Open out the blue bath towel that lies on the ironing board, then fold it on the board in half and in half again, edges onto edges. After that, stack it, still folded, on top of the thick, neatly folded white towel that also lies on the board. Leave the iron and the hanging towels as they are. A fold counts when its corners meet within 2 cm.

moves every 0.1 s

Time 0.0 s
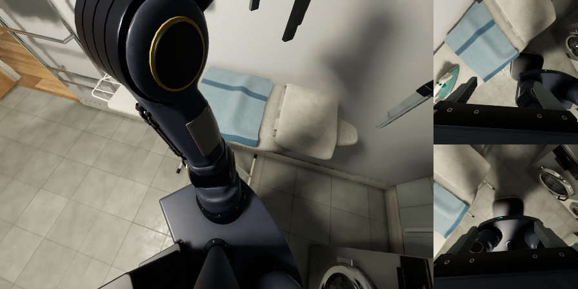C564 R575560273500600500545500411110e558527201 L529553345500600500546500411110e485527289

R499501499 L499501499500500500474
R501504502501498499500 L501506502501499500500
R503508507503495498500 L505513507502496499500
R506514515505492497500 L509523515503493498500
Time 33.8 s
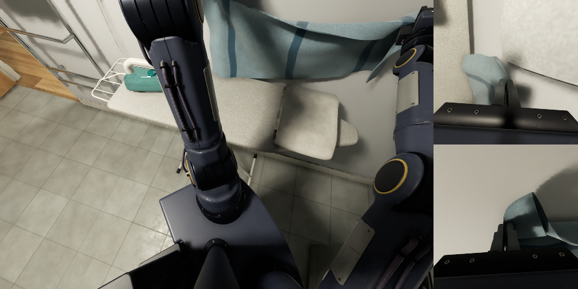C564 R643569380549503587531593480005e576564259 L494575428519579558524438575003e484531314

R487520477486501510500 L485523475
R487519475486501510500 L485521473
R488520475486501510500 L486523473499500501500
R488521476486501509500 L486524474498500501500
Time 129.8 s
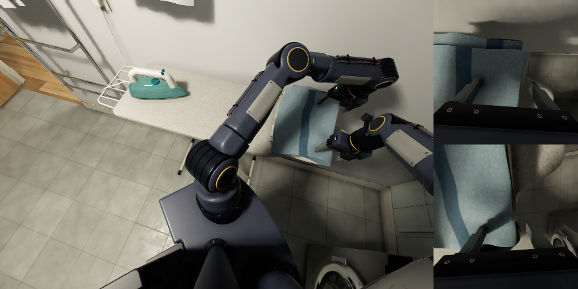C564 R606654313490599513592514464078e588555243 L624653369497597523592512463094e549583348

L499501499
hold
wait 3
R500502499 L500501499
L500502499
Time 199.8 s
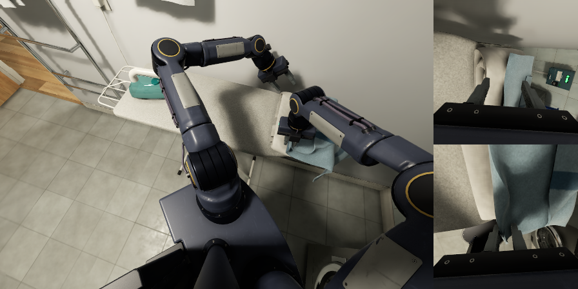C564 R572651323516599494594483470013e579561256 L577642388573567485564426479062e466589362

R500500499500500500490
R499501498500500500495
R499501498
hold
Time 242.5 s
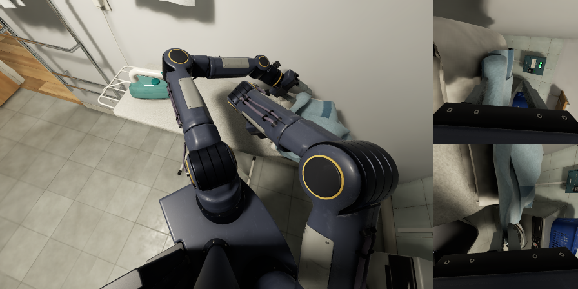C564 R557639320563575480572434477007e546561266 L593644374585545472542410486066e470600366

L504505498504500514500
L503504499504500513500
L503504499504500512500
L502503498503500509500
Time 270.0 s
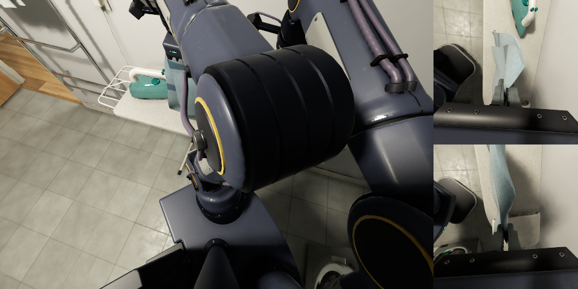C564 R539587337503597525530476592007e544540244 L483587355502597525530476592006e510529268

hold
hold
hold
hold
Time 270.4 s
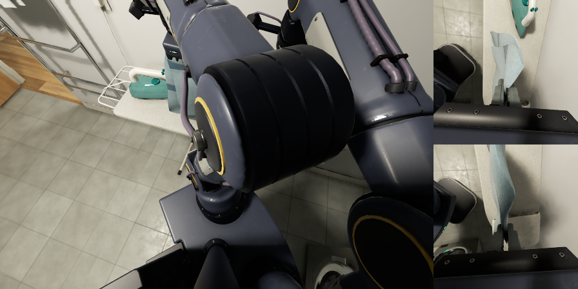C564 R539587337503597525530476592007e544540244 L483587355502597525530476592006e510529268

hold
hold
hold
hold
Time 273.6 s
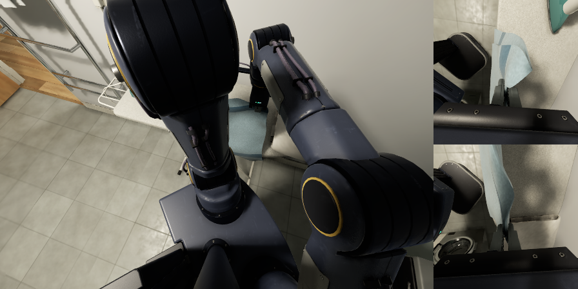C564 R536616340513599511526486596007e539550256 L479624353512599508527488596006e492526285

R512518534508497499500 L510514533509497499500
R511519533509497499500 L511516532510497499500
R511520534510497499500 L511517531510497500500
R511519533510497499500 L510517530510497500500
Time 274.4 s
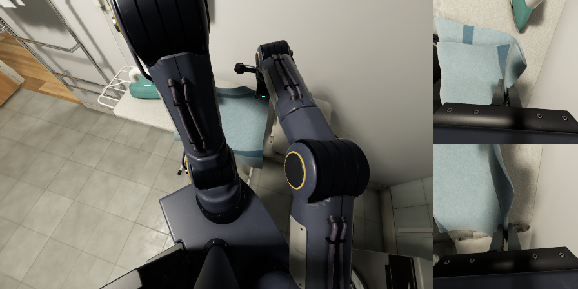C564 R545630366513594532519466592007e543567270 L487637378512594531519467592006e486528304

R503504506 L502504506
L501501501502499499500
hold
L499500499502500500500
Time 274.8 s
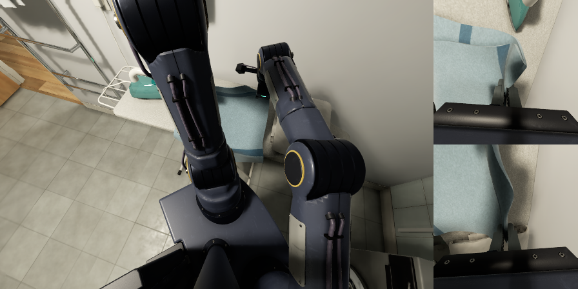C564 R546632369513593535519463591007e543568271 L488638381512593535518464591006e486528305

R500500499501500499500 L499500499
hold
hold
R500500498501500500500 L500500499
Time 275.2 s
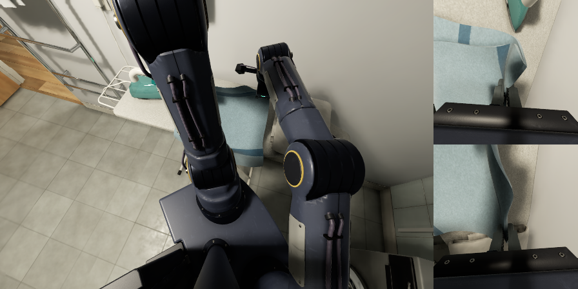C564 R546632369513593535518463591007e543568271 L488638381512593535518463591006e486528305

hold
L501500500
hold
hold
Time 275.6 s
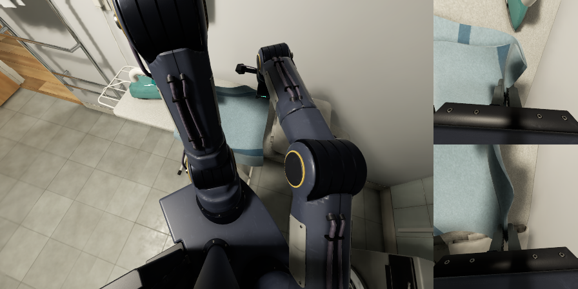C564 R546632369513593536519462591007e543568270 L488638381512593535518463591006e486528306

hold
hold
hold
hold
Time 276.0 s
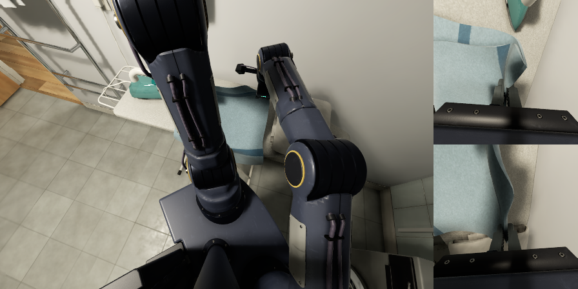C564 R546632369513593536519462591007e543568270 L488638381512593535518463591006e486528306

hold
hold
hold
hold
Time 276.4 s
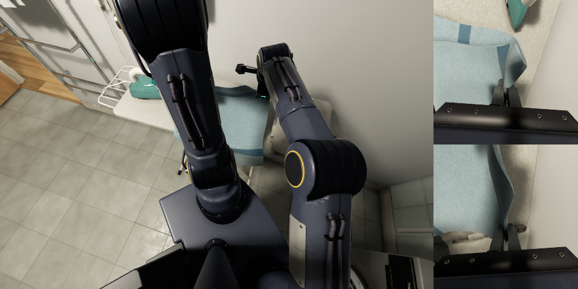C564 R546632369513593536519462591007e543568270 L488638381512593535518463591006e486528306

hold
hold
hold
hold
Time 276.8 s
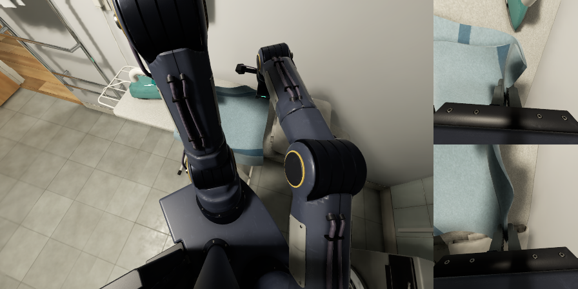C564 R546632369513593536519462591007e543568270 L488638381512593535518463591006e486528306

hold
hold
hold
hold
hold
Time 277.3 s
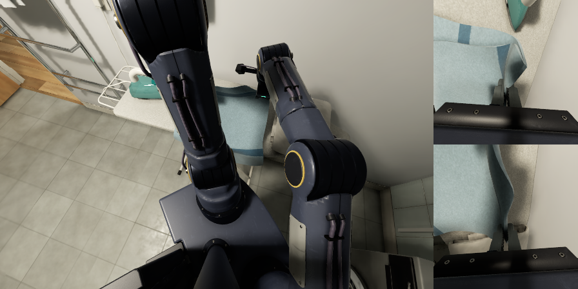C564 R546632369513593536519462591007e543568270 L488638381512593535518463591006e486528306

hold
hold
hold
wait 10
R500501502501499500500 L500500502
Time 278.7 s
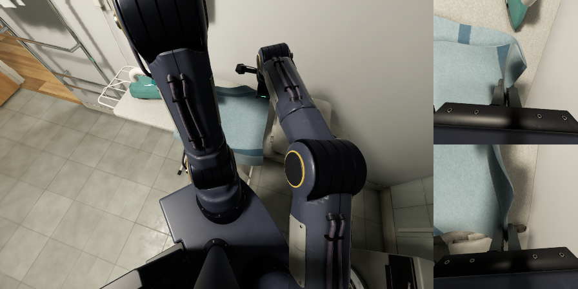C564 R546632369513593536519462591007e543568270 L488638381512593535518463591006e486528306

R501502506502499500500 L502501505502500500500
R503504510503499500500 L503502509503499500500
R504504512504499500500 L504503511504499500500
R505504512504499500500 L504503511504499500500
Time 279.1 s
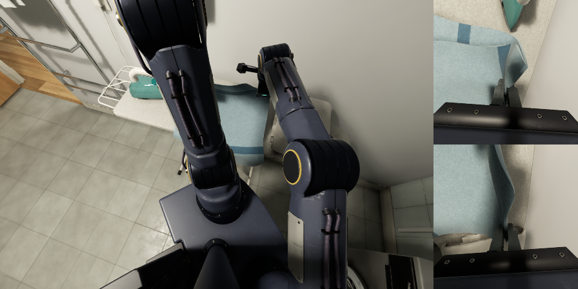C564 R547633373512591539517460590007e544572273 L490639385512592538518460590006e485529308

R504503511504500499500 L503502510504499500500
R503502508503500499500 L502501508
R501501505503499500500 L502501505503500499500
R501501502 L501500502
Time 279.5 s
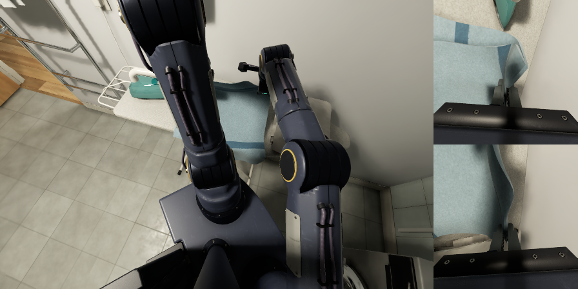C564 R549634378512590542516456588007e544576274 L491640389512590542517457589006e485530311

R500500499501500500500
hold
L500500499
R500500499
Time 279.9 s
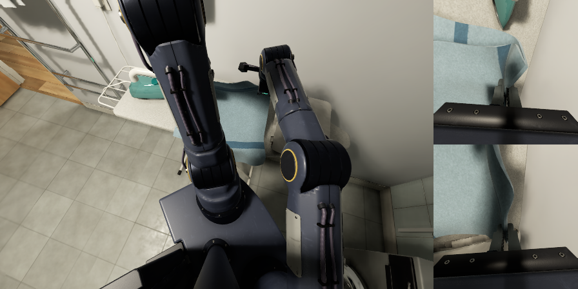C564 R549634378512590543517456588007e545576274 L491640389512590542517456588006e485530311

hold
hold
hold
hold
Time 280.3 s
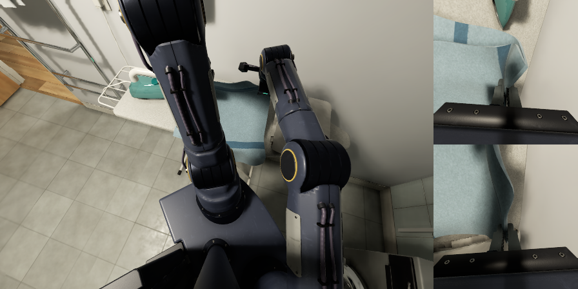C564 R549634378512590543517456588007e545576274 L491640389512590542517456588006e485530311

hold
hold
hold
hold
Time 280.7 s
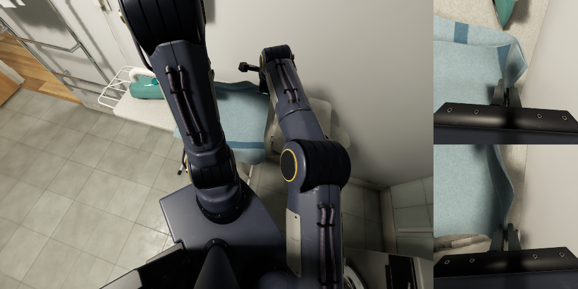C564 R549634378512590543517456588007e545576274 L491640389512590542517456588006e485530311

hold
hold
hold
hold
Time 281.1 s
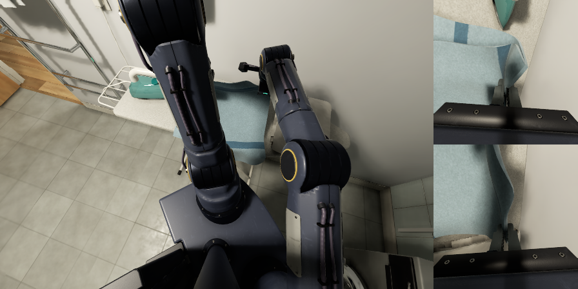C564 R549634378512590543517456588007e545576274 L491640389512590542517456588006e485530311

hold
hold
hold
hold
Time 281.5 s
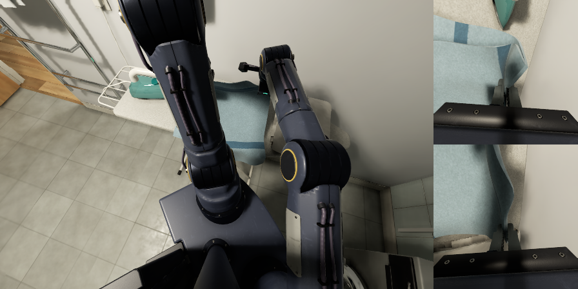C564 R549634378512590543517456588007e545576274 L491640389512590542517456588006e485530311

hold
hold
hold
hold
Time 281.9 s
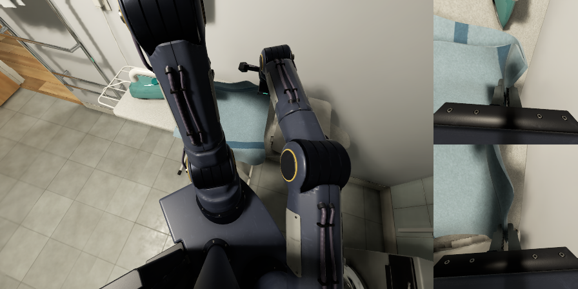C564 R549634378512590543517456588007e545576274 L491640389512590542517456588006e485530311

hold
hold
hold
hold
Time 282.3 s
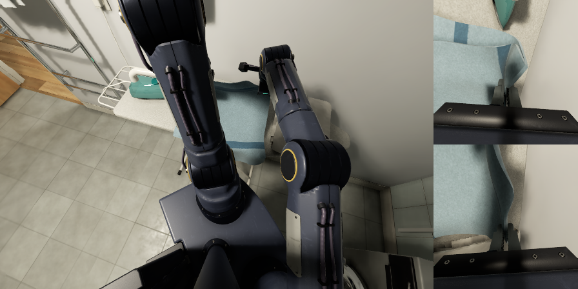C564 R549634378512590543517456588007e545576274 L491640389512590542517456588006e485530311

hold
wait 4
R500506499501499500500 L500505500502499501500
R500512501502499501500 L500510501503498503500
R501520503504498503500 L500516502504497504500
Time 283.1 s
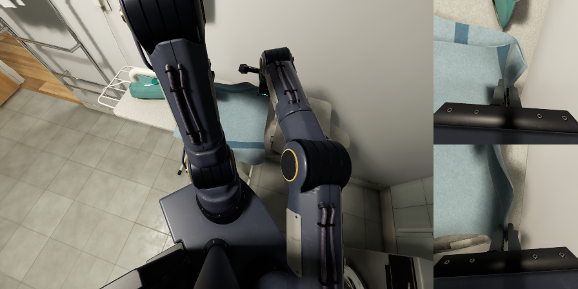C564 R549637378511589543516455588007e545576275 L491642390510589544517455588006e485531313

R501525503505497503500 L500519503506496504500
R502525503505497503500 L501520504506497503500
R502526504505498503500 L503520505506498502500
R502526505505499502500 L503520505505499501500
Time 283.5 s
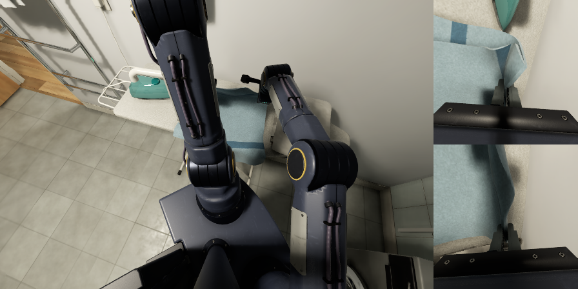C564 R550647381505587550515450585007e549578275 L492651392504586550515450585006e486534321

R502526506505499500500 L502521505505499500500e508511524
R502524506506499499500 L501520504505500499500e506511523
R502522505505500499500 L502517504505500499500
R501517504504500499500 L501513503
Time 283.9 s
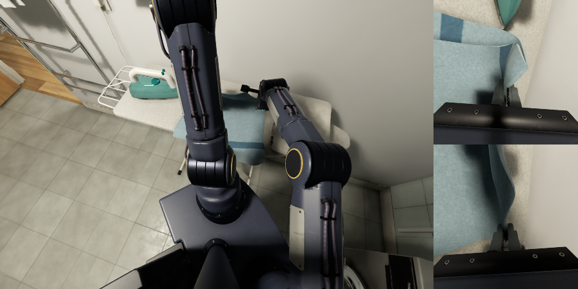C564 R551657383504584555514445582007e550583277 L492658394504583555515445582006e489538331

R501512503503500499500 L501510502502500500500
R501507501502500500500 L500505501
L500502500502500499500
hold
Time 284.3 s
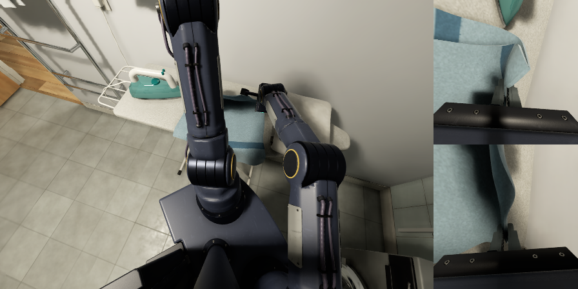C564 R551661385505582557514443581007e550585277 L493662395504582557514443581006e490541334

hold
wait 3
R499499499
hold
hold
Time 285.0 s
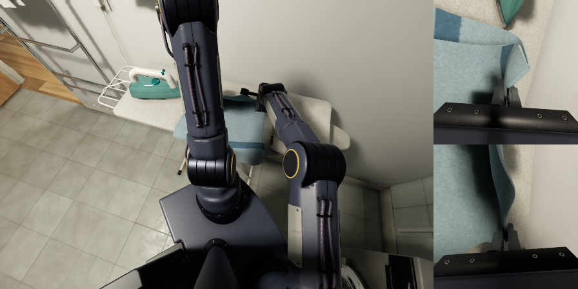C564 R551661385505582557514443581007e550585278 L493662395505582557514443581006e490541334

R500500499
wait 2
R500500499500500500540 L499500499500500500540
R500500499500500500540 L499500499500500500540
R499501499501500500540 L500500499500500500540
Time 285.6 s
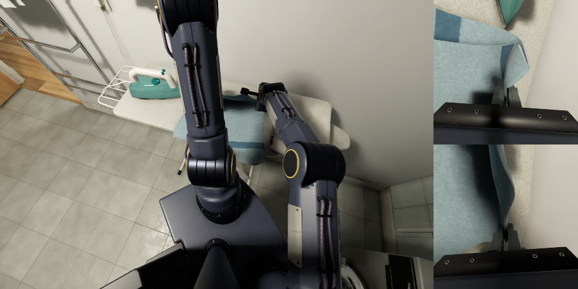C564 R551661385505582557514443581007e550586278 L493662395505582557514443581006e490541334

R499501499501500500540 L500500498500500500540
R500500498500500499540 L500500499501500500540
R500500498500500499539 L500500498501500500540
L500501498500500500527
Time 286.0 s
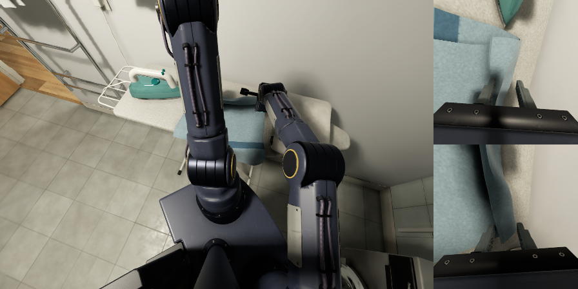C564 R551661385505582557514443581050e549585278 L493662395505582557514443581046e490541334

hold
hold
hold
hold
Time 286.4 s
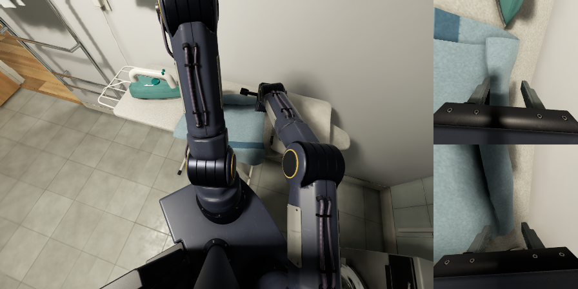C564 R551661385505582557514443581060e549585278 L493662395505582557514443581060e490541334

hold
hold
hold
R501500502501500500500 L501499502501500500500
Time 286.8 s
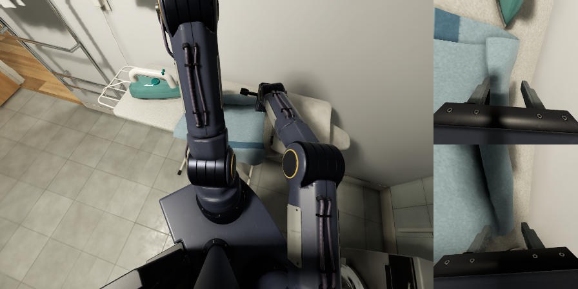C564 R551661385505582557514442581060e549585278 L493662395505582557514443581060e490541334

R503498509504500500500 L503498509504500499500
R506496517506500499500 L506496517506500499500
R508491525509500499500 L508491525508500499500
R508483524508501499500 L508484525508500499500
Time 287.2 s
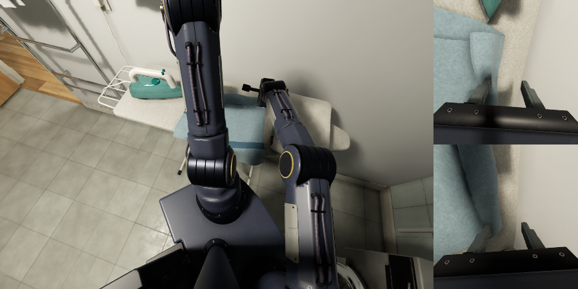C564 R554658394506576565513435575060e550592279 L496659404506576564513436575060e491542336

R505474515505501499500 L506476517506501499500
R500469503501501500500 L502470507501501500500
R497467493497501501500 L499468497497501500500
R496469487494502501500 L497469490494502501500
